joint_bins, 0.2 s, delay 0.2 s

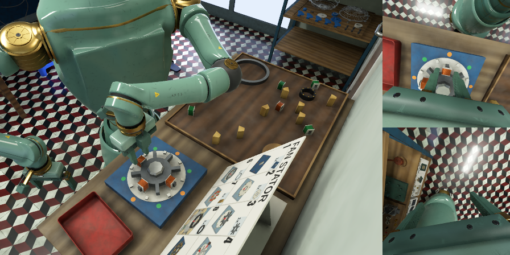R joints 75 83 -122 133 -158 63 -99, 247 -350 664, 0 0 -100, -50 -87 0, 110. L joints 93 -1 -78 92 126 -128 -21, 433 -75 897, -1 1 -100, -38 93 1, 33. Torso joints 225. Base. Camera 863 -155 1491, -57 33 -75, 48 88 1

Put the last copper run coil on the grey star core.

128 128 128 128 128 128 128 255 129 128 128 129 129 128 129 76 128 128 128 128
